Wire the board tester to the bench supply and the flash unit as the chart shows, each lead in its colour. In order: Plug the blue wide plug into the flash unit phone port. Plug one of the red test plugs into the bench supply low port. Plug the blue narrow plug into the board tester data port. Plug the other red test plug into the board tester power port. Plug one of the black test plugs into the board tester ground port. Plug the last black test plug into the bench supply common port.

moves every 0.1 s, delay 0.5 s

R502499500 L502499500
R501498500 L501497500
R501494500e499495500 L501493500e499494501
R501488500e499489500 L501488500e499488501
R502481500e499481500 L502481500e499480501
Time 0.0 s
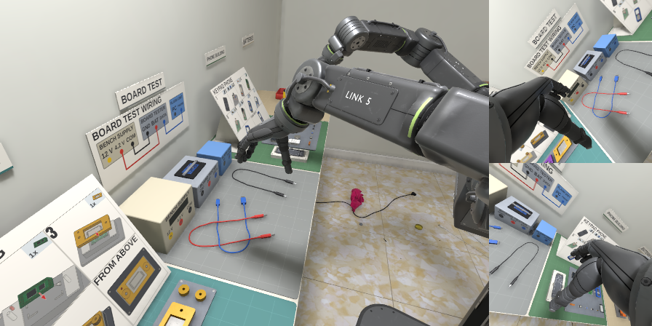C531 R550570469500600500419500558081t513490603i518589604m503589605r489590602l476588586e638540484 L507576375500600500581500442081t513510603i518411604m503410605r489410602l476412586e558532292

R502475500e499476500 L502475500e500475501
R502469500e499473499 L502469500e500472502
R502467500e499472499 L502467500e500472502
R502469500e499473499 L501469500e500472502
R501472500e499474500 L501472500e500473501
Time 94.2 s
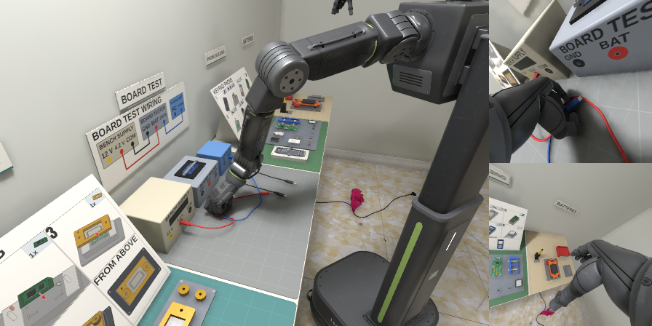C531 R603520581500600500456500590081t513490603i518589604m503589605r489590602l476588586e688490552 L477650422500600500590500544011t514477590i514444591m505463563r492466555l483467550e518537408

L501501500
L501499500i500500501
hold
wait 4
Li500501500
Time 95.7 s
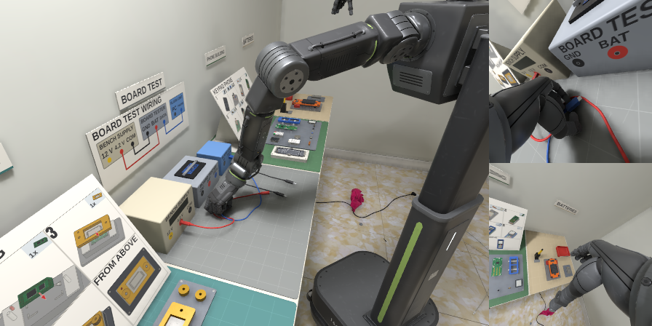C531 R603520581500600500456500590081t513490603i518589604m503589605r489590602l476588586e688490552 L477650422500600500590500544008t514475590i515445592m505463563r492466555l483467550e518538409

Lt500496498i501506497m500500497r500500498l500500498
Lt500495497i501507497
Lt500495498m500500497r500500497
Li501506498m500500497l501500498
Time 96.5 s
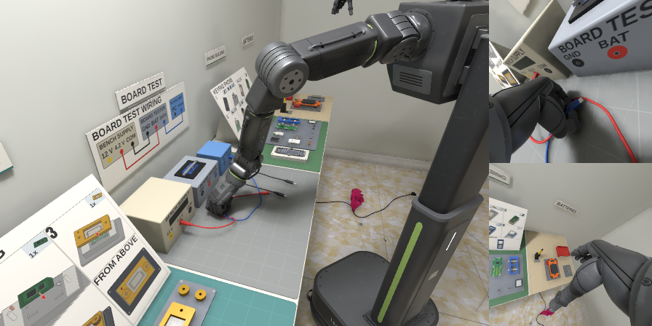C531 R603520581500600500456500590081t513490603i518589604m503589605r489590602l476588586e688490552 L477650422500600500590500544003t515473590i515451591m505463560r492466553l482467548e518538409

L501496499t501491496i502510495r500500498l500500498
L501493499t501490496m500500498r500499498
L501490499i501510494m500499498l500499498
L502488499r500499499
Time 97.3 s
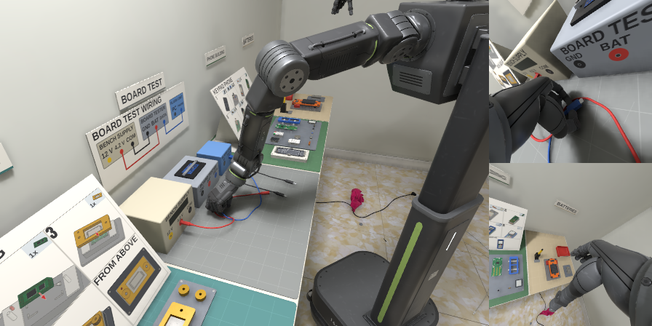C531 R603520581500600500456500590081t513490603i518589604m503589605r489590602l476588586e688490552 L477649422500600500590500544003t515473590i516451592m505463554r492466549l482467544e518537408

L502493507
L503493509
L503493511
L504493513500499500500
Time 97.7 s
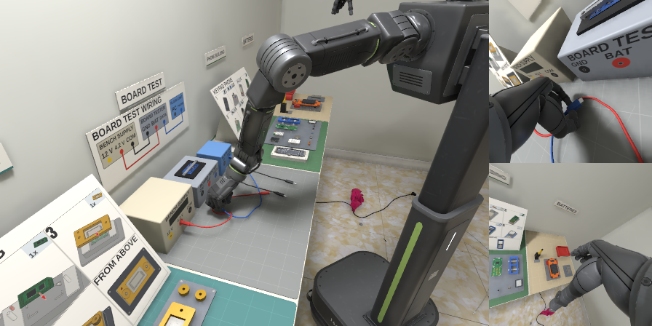C531 R603520581500600500456500590081t513490603i518589604m503589605r489590602l476588586e688490552 L477645422500600500590500544003t515473590i515451592m505462553r492465548l482466543e518534406

L505494514
L506494515
L506495516
L505495517500499500500
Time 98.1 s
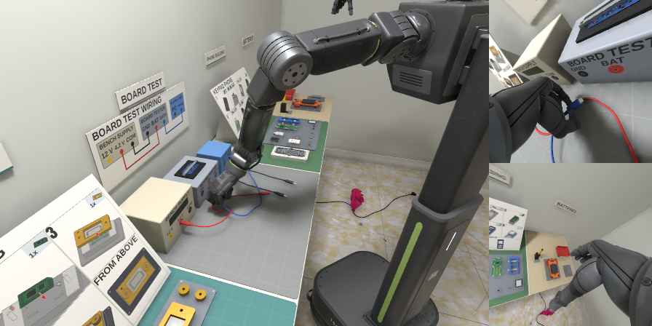C531 R603520581500600500456500590081t513490603i518589604m503589605r489590602l476588586e688490552 L477643424500600500590500544003t515473590i515451592m505462553r492465548l482466543e519532405

L506496517
L506496518
L507496518501499500500
L507497518
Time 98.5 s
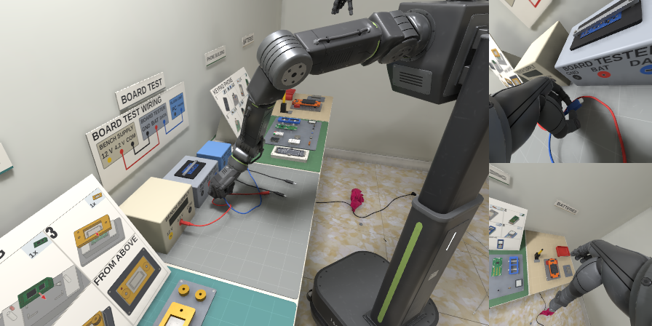C531 R603520581500600500456500590081t513490603i518589604m503589605r489590602l476588586e688490552 L479641429500600500589500545003t515473590i515451592m505462553r492465548l482466543e518532406

L507497518500499500500
L507498517
L507498517500499500500
L507498516
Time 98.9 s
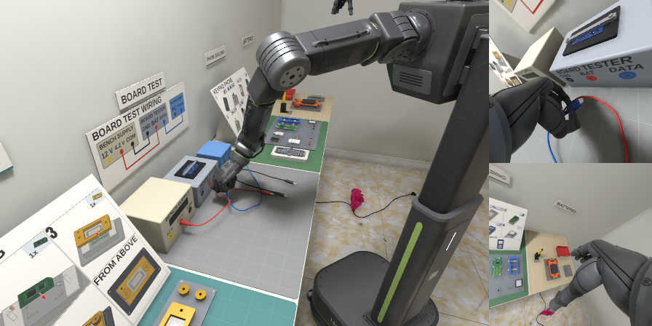C531 R603520581500600500456500590081t513490603i518589604m503589605r489590602l476588586e688490552 L480640435501600500589500545003t514473590i515451592m505462553r492465548l482466543e518533407

L507498515
L506499514500499500500
L505499513
L505499512
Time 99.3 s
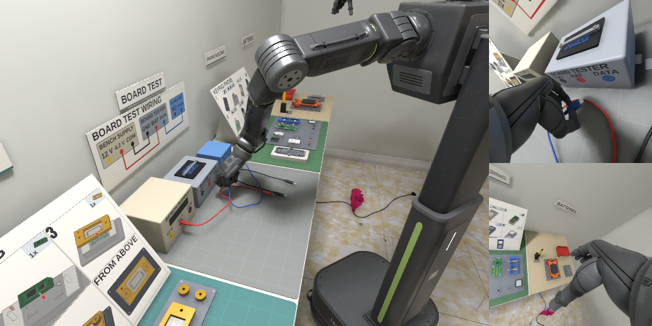C531 R603520581500600500456500590081t513490603i518589604m503589605r489590602l476588586e688490552 L483639441501600500589499546003t514472590i515451592m505462553r492465548l482466543e517535409

L505500511
L504500509
hold
L502499502
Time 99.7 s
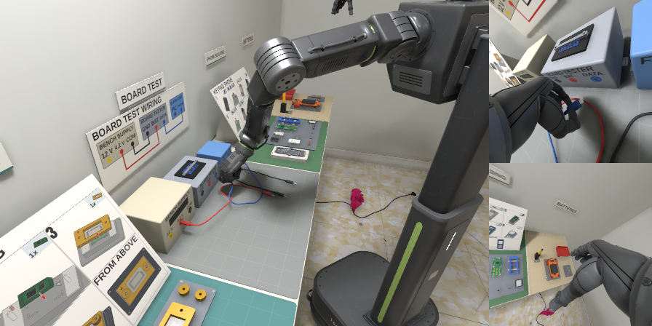C531 R603520581500600500456500590081t513490603i518589604m503589605r489590602l476588586e688490552 L484639446501600500588499547003t514472590i515451592m505462553r492465548l482466543e517536411

L502499500
hold
hold
hold
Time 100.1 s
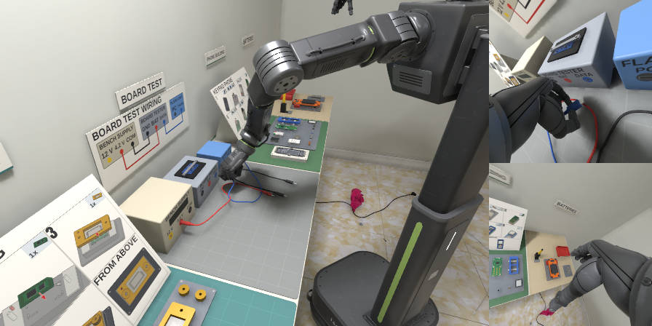C531 R603520581500600500456500590081t513490603i518589604m503589605r489590602l476588586e688490552 L486639450501600500588499548003t514472590i515451592m505462553r492465548l482466543e516538413

hold
hold
hold
hold
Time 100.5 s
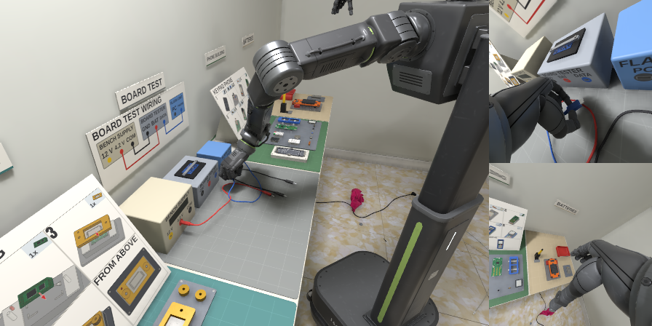C531 R603520581500600500456500590081t513490603i518589604m503589605r489590602l476588586e688490552 L486639450501600500588499548003t514472590i515451592m505462553r492465548l482466543e516538413

hold
L502499503
L503499506
L504498509
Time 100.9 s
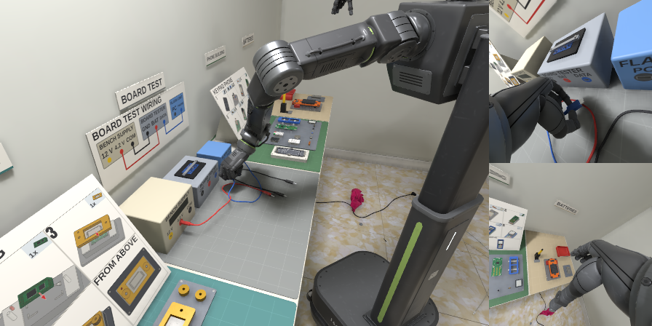C531 R603520581500600500456500590081t513490603i518589604m503589605r489590602l476588586e688490552 L486639450501600500588499548003t514472590i515451592m505462553r492465548l482466543e516538413

L504498511
L505498512
L505499513500499501500
L505499514
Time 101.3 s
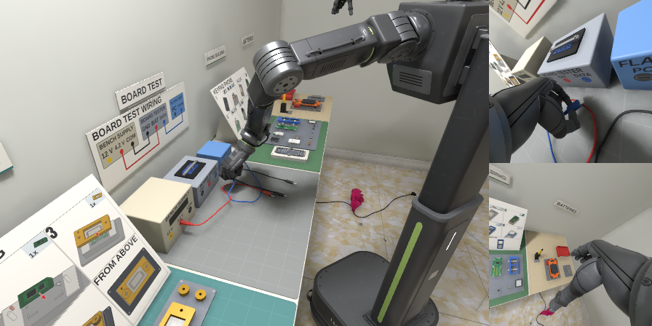C531 R603520581500600500456500590081t513490603i518589604m503589605r489590602l476588586e688490552 L486639451501600500588499548003t514472590i515451592m505462553r492465548l482466543e516538413

L505499515500498500500
L506498516500493500500
L506498517500488500500
L506499518500485500500t503490495r499499499l500499500
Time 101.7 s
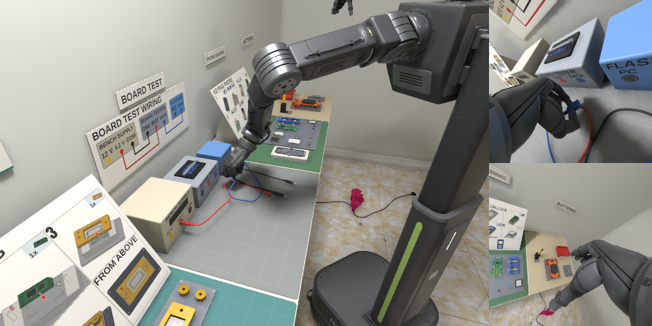C531 R603520581500600500456500590081t513490603i518589604m503589605r489590602l476588586e688490552 L487639454501600500588499548003t514472590i515451592m505462553r492465548l482466543e516539414

L505499518500484500500
L504500517500483500500
L503500515500483501500e498509523
L499501505500483501500
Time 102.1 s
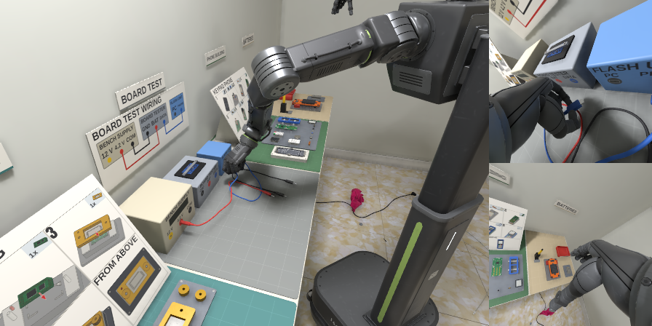C531 R603520581500600500456500590081t513490603i518589604m503589605r489590602l476588586e688490552 L489639460501600500585500552003t514472590i515451592m505462553r492465548l482466543e516542418

L496501495500483501500
L493501486500483500500
L493500483500484500500
L493500483500484500500
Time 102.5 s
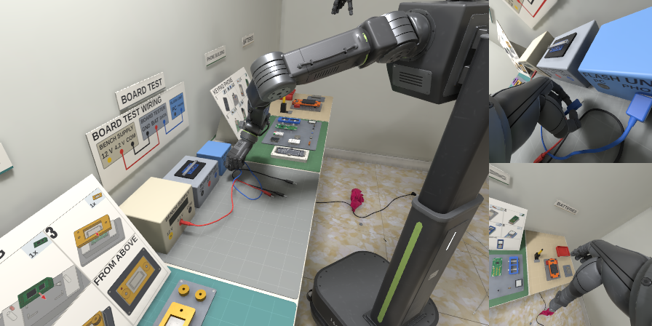C531 R603520581500600500456500590081t513490603i518589604m503589605r489590602l476588586e688490552 L490639466501600500574499567003t516473590i515451592m505462553r491464547l482465543e515546424

L494500484499485500500e499497504
L495501485499486500500
L495500486500487501500e498495506
L495500487500488501500
